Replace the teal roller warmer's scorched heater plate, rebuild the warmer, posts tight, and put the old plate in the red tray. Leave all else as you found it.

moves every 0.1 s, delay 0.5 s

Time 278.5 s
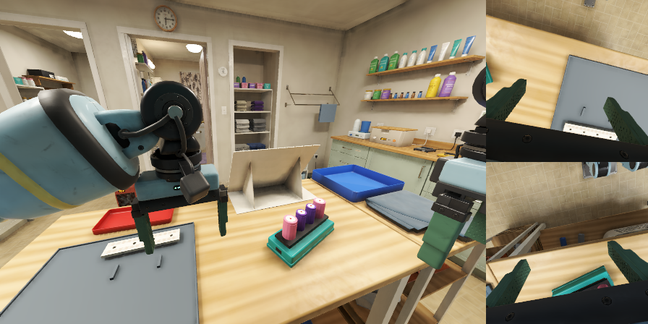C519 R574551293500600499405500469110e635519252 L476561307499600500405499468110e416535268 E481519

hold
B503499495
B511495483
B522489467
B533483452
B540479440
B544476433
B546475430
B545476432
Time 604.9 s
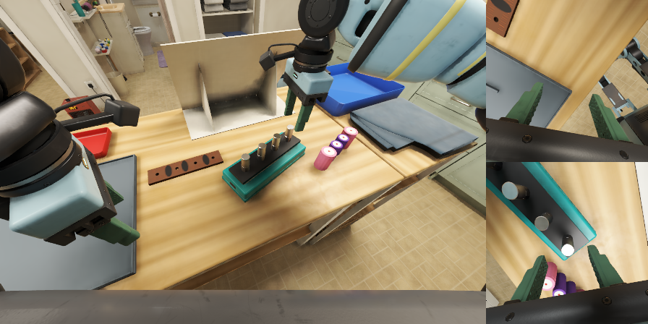C551 R533567334499600500473500596058e593528288 L453566271500600499566499424066e377516266 E500551

R514500493499457499500
R514500493500457499500
R514500493500458500500e514502492
R514500493500458500500e514493490
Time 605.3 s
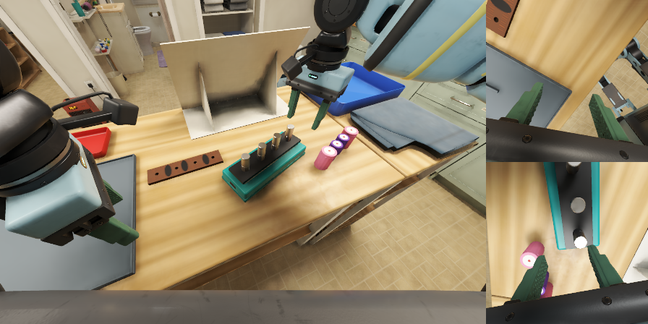C551 R538566331500600500422500563058e599529286 L453565270501600499566499424066e377515265 E500551

R513500494500457500500e513492490
R512500494500457500500e512500492
R512502495499458500500e511504493
R512503495499458499500
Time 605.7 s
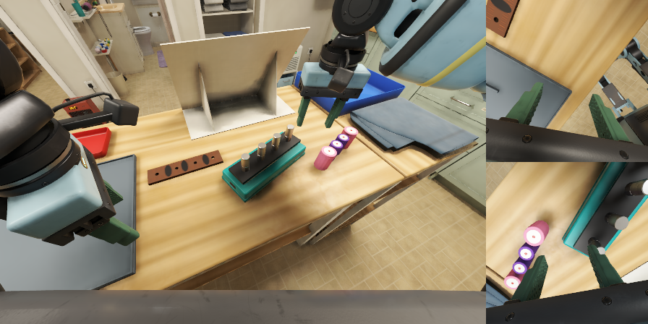C551 R545566328500600500400500497058e606531283 L453565270501600499566499424066e377516265 E500551

R511505495500457499500
R509507496500457500500
R508509497500458500500
R506511497500458500500e506506496
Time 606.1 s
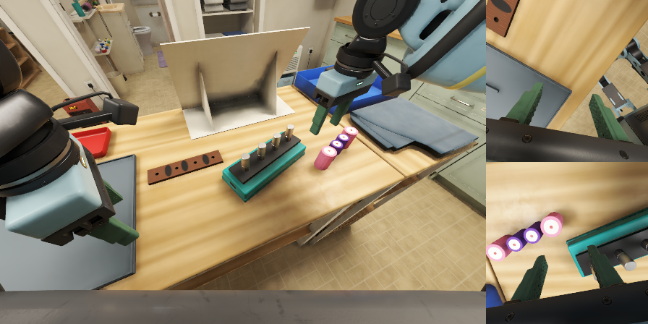C551 R551566325500600500417500445058e610530280 L453565270501600499566499424066e377515266 E500551

R505512498500458500500e507505495
R504513499500457500500e506507496
R503514499500459500500e505509497
R503513499500462500500e503506498
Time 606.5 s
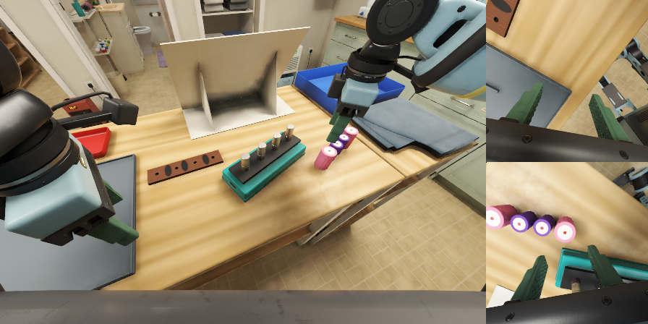C551 R555568323501600500466500406058e614533277 L453565270500600499566499424066e377515265 E500551

R503510499500470500500e503507498
R501505499500484500500e503504498
R500502499500495500500
hold
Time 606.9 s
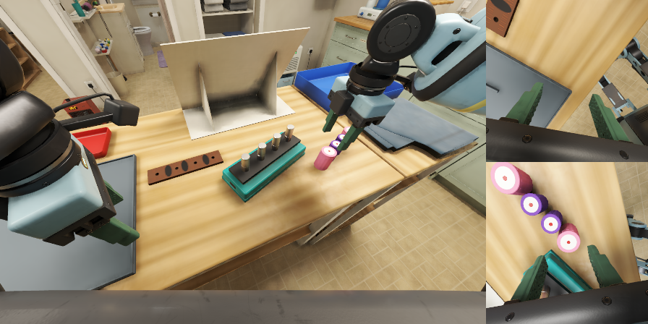C551 R558573323501600500527500404058e616536275 L453565270500600499566499424066e377515266 E500551

hold
R501508499
R501517499
R501521499
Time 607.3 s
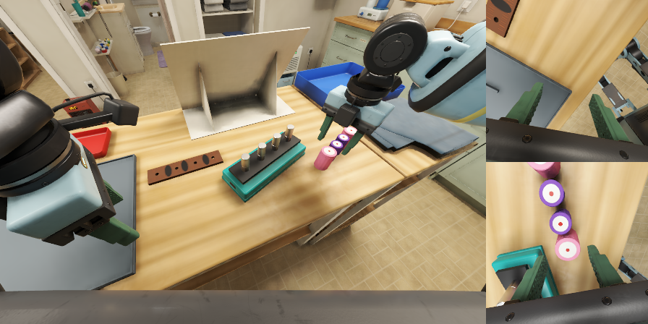C551 R559577322500600501565500424058e617538275 L453565270500600499566499424066e377515265 E500551

R501521500
R500521501
R499521501
R499518500
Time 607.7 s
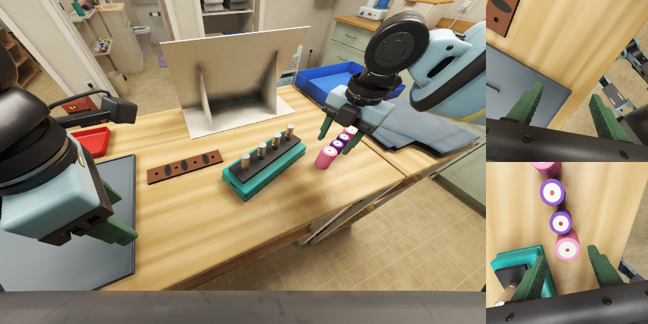C551 R559578322500600501565500424058e618538274 L453565270500600499566499424066e377515265 E500551

R500513500
R500507500
hold
hold
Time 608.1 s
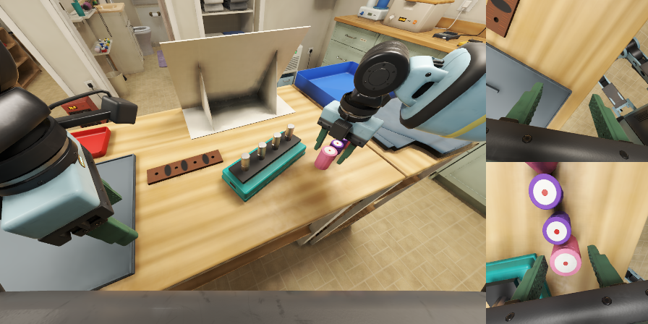C551 R559587322500600501565500424058e619543274 L453565270500600499565499424066e377515265 E500551

R500500500500500500477
hold
hold
hold
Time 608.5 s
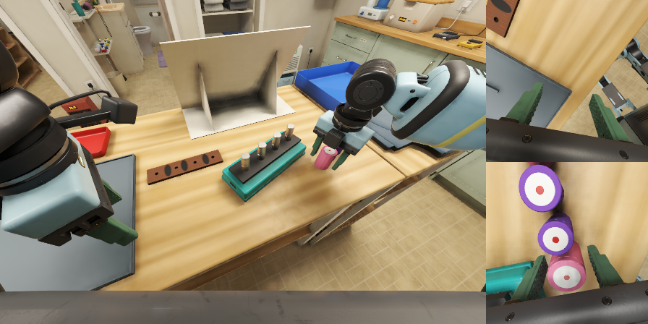C551 R559593322500600501565500424058e619545274 L453565270500600499566499424066e377515265 E500551

R500499500
R500492500500500500494
R499482501
R498469500e497483502
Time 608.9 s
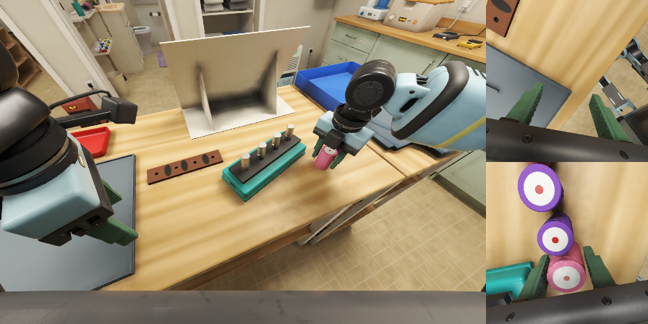C551 R559593322500600501565500424040e619545274 L453565270500600499566499424066e377515265 E500551

R497458499
R493451498
R488453495e488476508
R479459494e485471508 Le501500500
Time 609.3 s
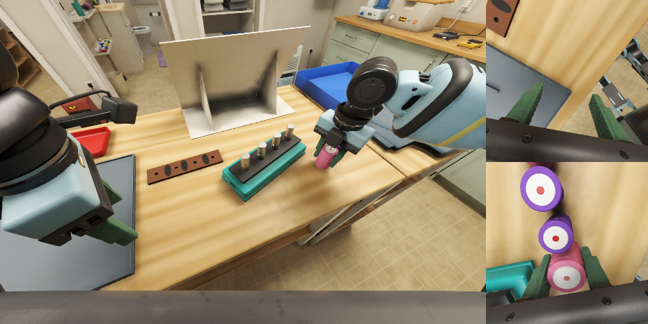C551 R559590322500600501565500424040e618544274 L453565270500600499566499424066e377515265 E500551

R471469493e482473509
R462482492e475481514
R454492490e470488517
R450498488
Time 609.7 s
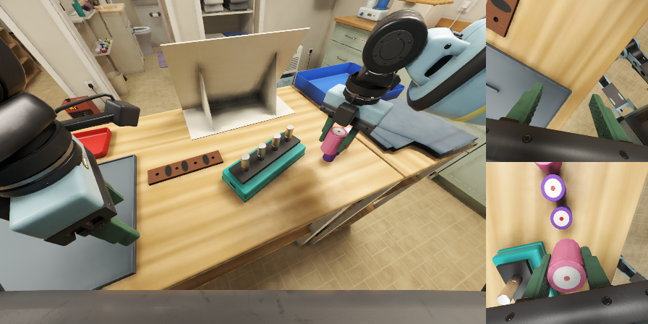C551 R557574322500600501565500424040e617538275 L453566271500600499566499424066e377516266 E500551

R450499488
R450499487
R450500486
R451501487e462492511
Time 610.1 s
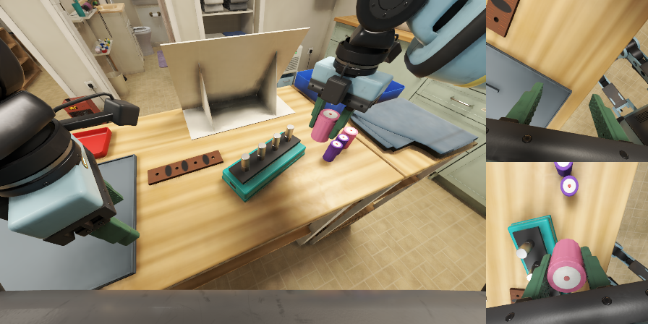C551 R543563319501600501565500424040e609528280 L453566271500600499566499424066e377516266 E500551

R454500488
R464500491
R477500494
R489500497
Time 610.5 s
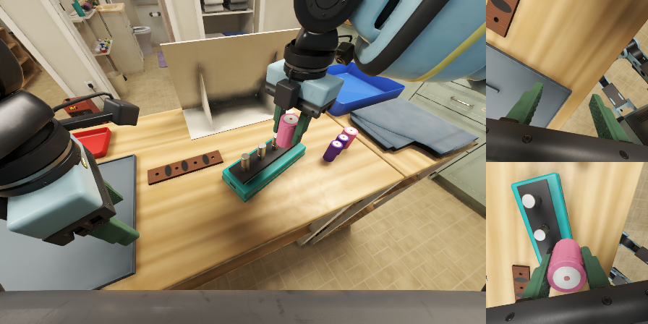C551 R521562313501600501565500424040e594525287 L453565270500600499566499424066e377515266 E500551

R497500499
hold
hold
hold
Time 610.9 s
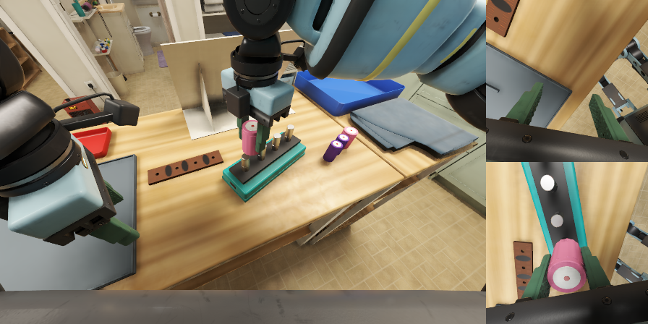C551 R503562309501600501565500424040e577522292 L453566270500600499566499424066e377515266 E500551

R500505500
R499509500
R499510501
R500508500
R500505500
hold
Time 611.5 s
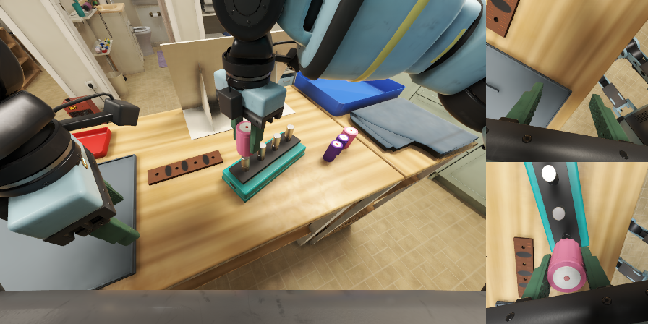C551 R502562309500600501565500424040e576523292 L453566270500600499565499424066e377515266 E500551

hold
hold
R500501500
R500503500
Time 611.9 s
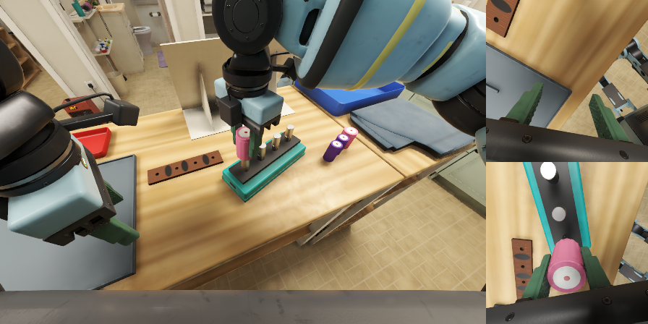C551 R502566309500600501565500424040e576524292 L453566270500600499566499424066e377515265 E500551

R501506500
R501506500
R500506501
R500505501
R500503500
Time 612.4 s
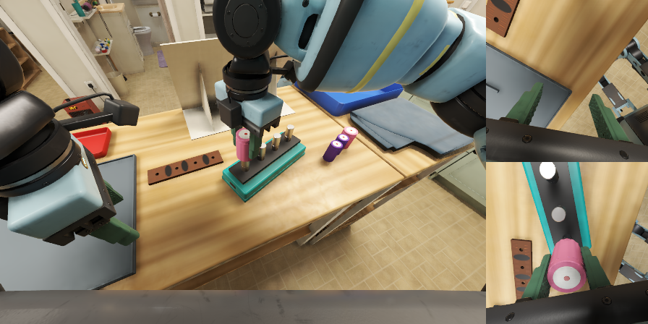C551 R502567309500600501565500424040e576525293 L453566270500600499566499424066e377516266 E500551

hold
hold
R500506500
R500513499
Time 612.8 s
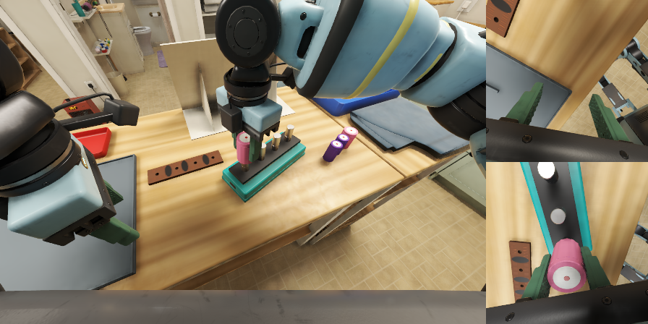C551 R502569309500600500565500424040e577526293 L453566270500600499566499424066e377516266 E500551

R500519499e502507501
R500520500e502507501
R500516500
R500510500
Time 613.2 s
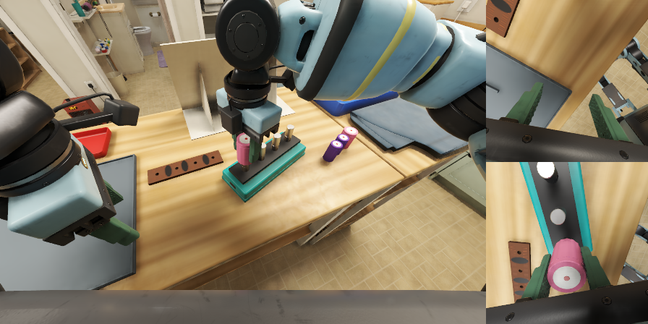C551 R502570309500600501565500424040e577527293 L453566270500600499566499424066e377516266 E500551

R500505500
hold
hold
R500501500500500500519
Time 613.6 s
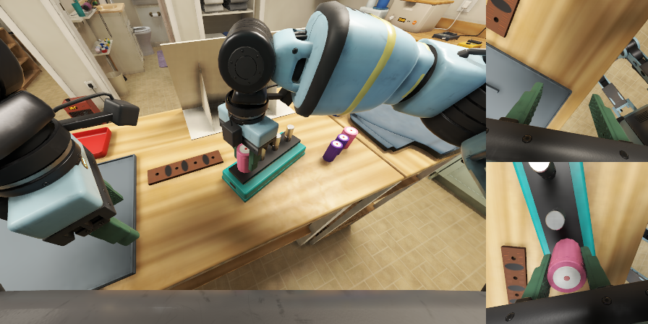C551 R502578309500600501565500424040e577531294 L453566270500600499566499424066e377515266 E500551

hold
hold
hold
R500495500
R500487501
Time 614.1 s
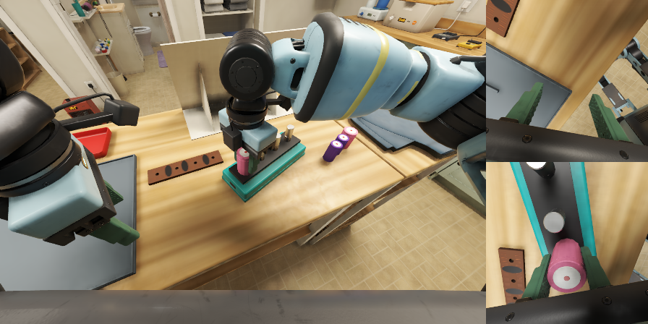C551 R502580309500600501565500424040e577531294 L453566270500600499566499424066e377516266 E500551

R501477501
R504469501
R516472505500500500503
R533484511e527492492
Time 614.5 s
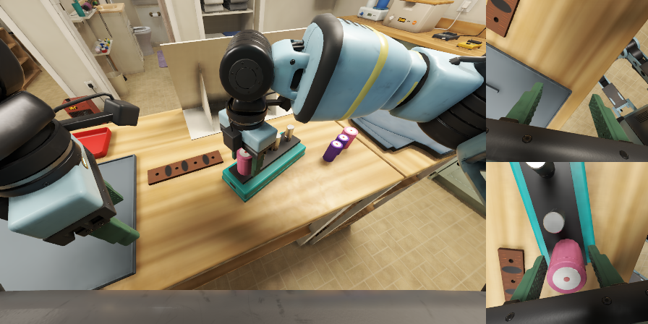C551 R502580309500600501565500424059e577531294 L453566270500600499566499424066e377516266 E500551

R546495515500500500494
R552499516
R552501516500500500496
R551502516e536504485
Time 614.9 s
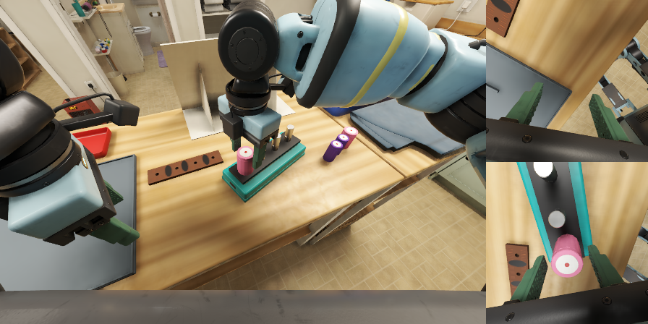C551 R504569309500600501565500424059e579526292 L453566270500600499566499424066e377516266 E500551

R551501516
R552499517
R553499518
R554498519
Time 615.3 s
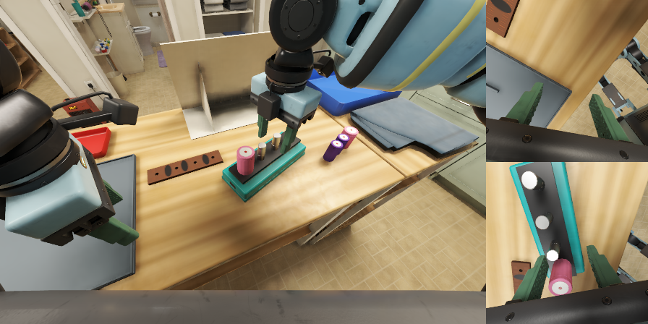C551 R520566314500600501565501424056e592526289 L453565270500600499565499424066e377515265 E500551

R549505517500500499497e522504484
R540517514500500499507
R527525510
R515527505
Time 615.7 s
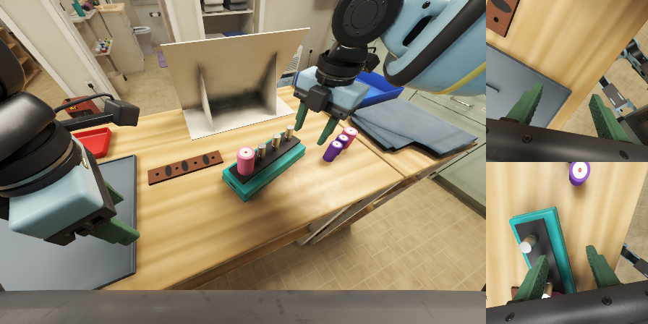C551 R543567321500600501565501424054e607529282 L453566271501600499566499424066e377516266 E500551

R506520502
R502510500
hold
hold
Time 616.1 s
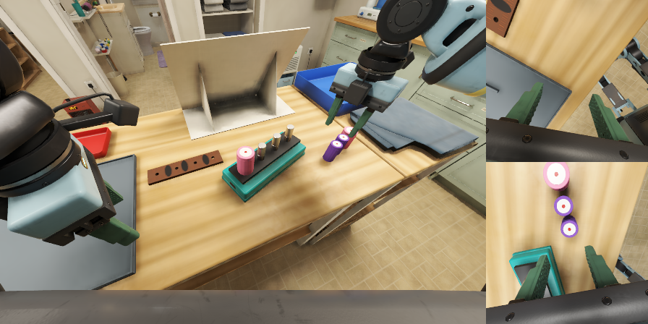C551 R563570328500600500565500424051e616532275 L453566270500600499566499424066e377515266 E500551

hold
R498508500
R497516499
R499521499
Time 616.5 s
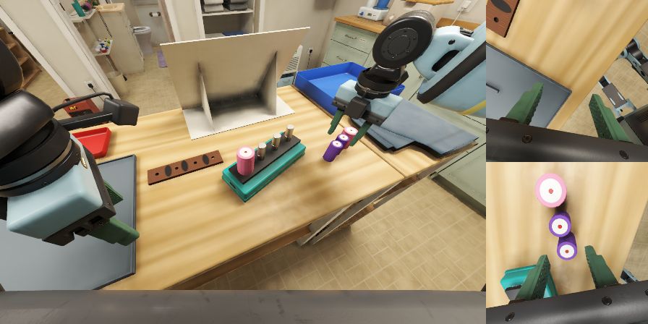C551 R567578329501600501565500424051e619536273 L453565270500600499566499424066e377515265 E500551

R500521500
R500521500e502505498
R499521500
R499518500
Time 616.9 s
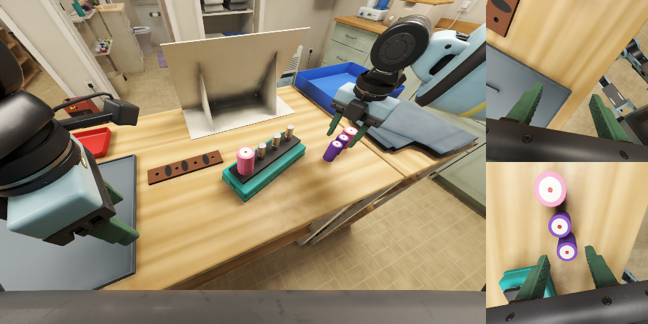C551 R567581329501600500565500424051e619538273 L453565270500600499566499424066e377515266 E500551

R499515499
R500507500
hold
hold
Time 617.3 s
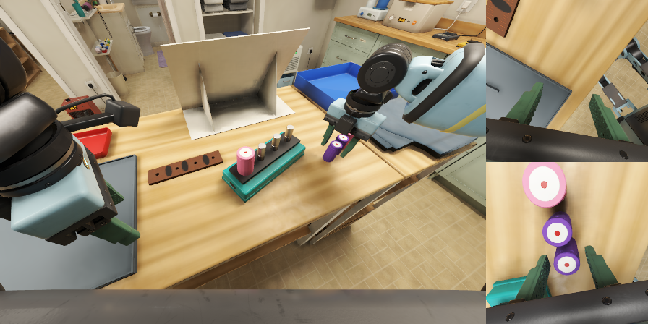C551 R567590330501600501565500424051e619541273 L453566271500600499566499424066e377516266 E500551

R500499500500500500477
hold
hold
hold
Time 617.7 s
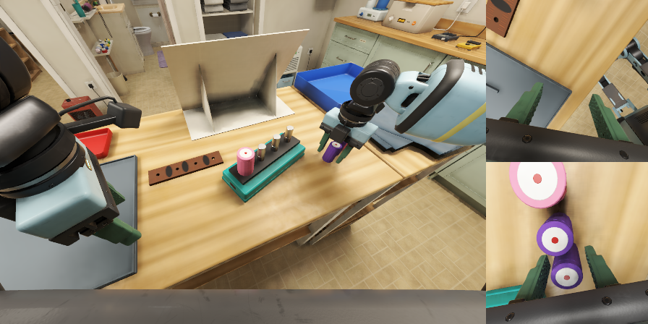C551 R567595329501600501565500424051e619544273 L453567271500600499566499424066e377516266 E500551

R500499500
R500492500500500500494
R499483500
R498470499
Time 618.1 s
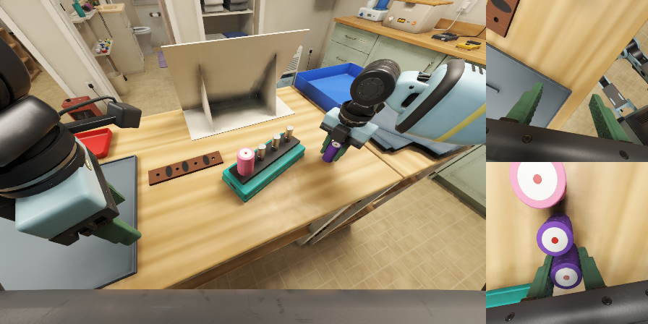C551 R567595329501600501565500424032e619544273 L453567271500600499566499424066e377516266 E500551

R497459498
R494452498
R489452498e490477506 Le500500499
R482459498e486477508
R476468496
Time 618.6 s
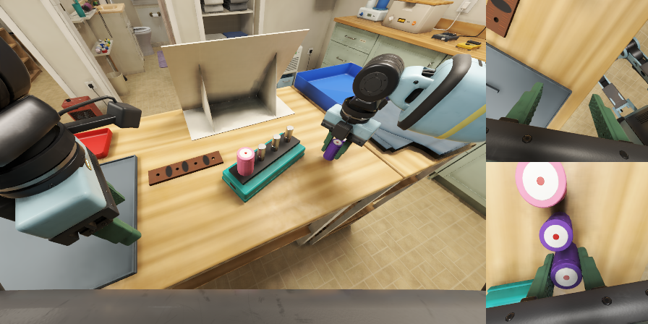C551 R566590329501600501565500424032e619541273 L453567271500600499566499424066e377516266 E500551

R465480493
R456491491
R452500488
R451501488e471494516
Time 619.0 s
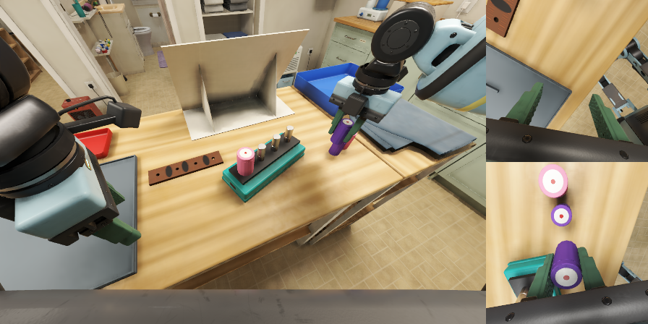C551 R563570328501600501565500424032e615531276 L453566271500600499566499424066e377515265 E500551

R450501489e469493515
R451500490e467493514
R452500489e466495513
R455499490e467496511
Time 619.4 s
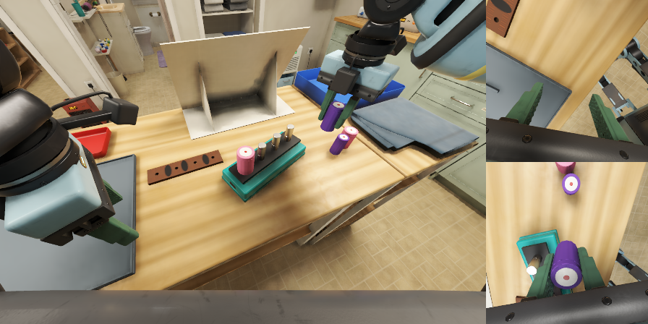C551 R549562326501600501565500424032e608527280 L453565270500600499565499424066e377515265 E500551

R465499492e474495507
R478499495e483497504
R490499498
R497500499
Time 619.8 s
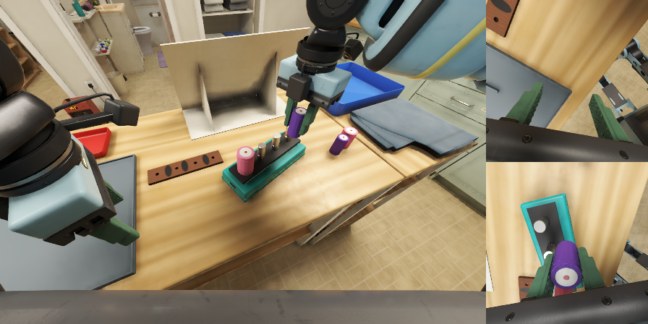C551 R526563320501600500565500424032e591524288 L453565270500600499566499424066e377515265 E500551

hold
hold
hold
R500505499
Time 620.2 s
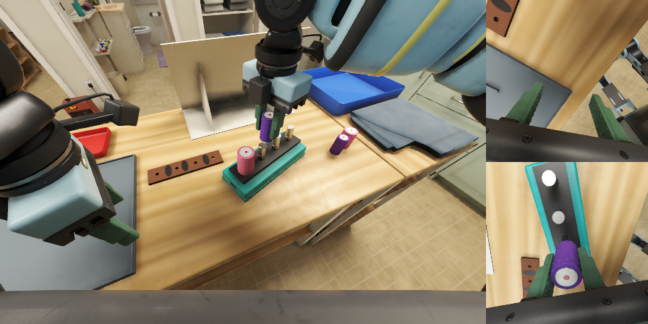C551 R513562318501600501565500424032e583523291 L453566270500600499565499424066e377515265 E500551

R500510498
R500511498
R501508498
R500505499
hold
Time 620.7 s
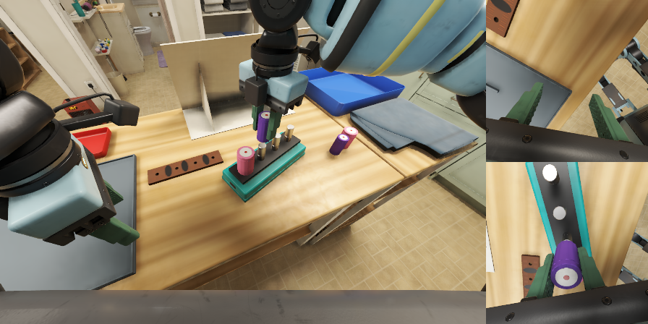C551 R512562317501600501565500424032e583523291 L453566270500600499566499424066e377515265 E500551

hold
hold
R500500500
R500502501
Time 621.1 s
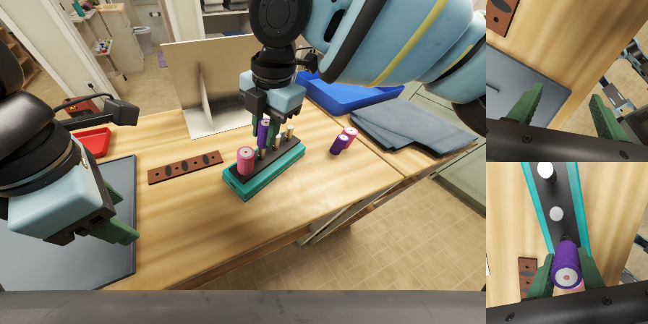C551 R513567317501600501565500424032e583526291 L453566270500600499566499424066e377515265 E500551

R499504502
R499505501
R500505500
R500505500
R500505501
hold
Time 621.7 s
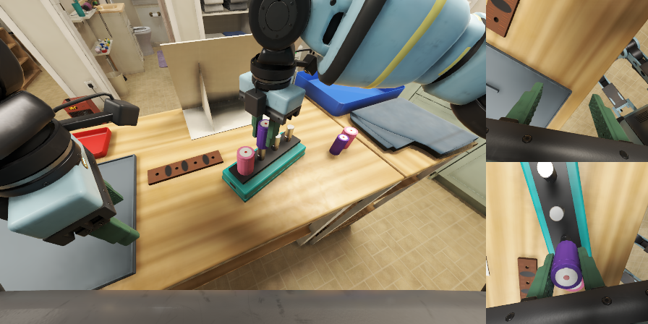C551 R512567317501600501565500424032e583526291 L453566270500600499566499424066e377515265 E500551

hold
hold
R500506499
R500512500
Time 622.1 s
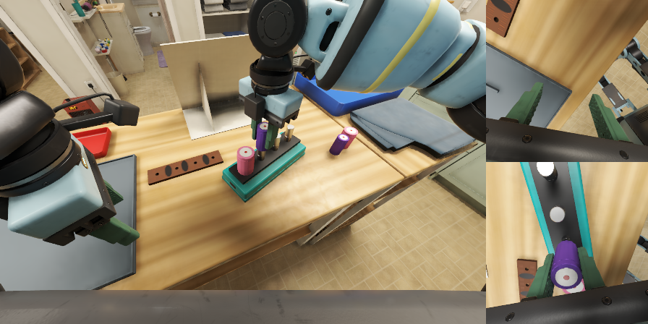C551 R512570317501600501565500424032e583528292 L453566270500600499566499424066e377515265 E500551

R501518500
R501520500
R500517500
R500511500
